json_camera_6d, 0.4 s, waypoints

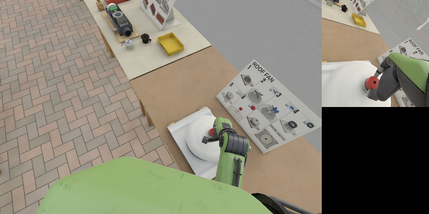R 241 114 704, 0 46 89, 27 -85 44, 23, tips 16 22 125, 15 75 126, 6 45 69, -10 42 62. Base. Camera 878, 0 -46 -89
{"arm": {"position": [0.241, 0.114, 0.704], "rotation": [-0.961, -0.246, 0.124, 0.275, -0.854, 0.443], "gripper": 0.023, "thumb": [0.016, 0.022, 0.125], "index": [0.015, 0.075, 0.126], "middle": [0.006, 0.045, 0.069], "ring": [-0.010, 0.042, 0.062]}, "base": [0.000, 0.000, 0.000]}

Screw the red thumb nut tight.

{"arm": {"position": [0.241, 0.114, 0.705], "rotation": [-0.958, -0.256, 0.133, 0.288, -0.854, 0.434], "gripper": 0.007, "thumb": [-0.003, 0.034, 0.125], "index": [0.034, 0.062, 0.125], "middle": [0.006, 0.045, 0.068], "ring": [-0.010, 0.042, 0.062]}, "base": [0.000, 0.000, 0.001]}
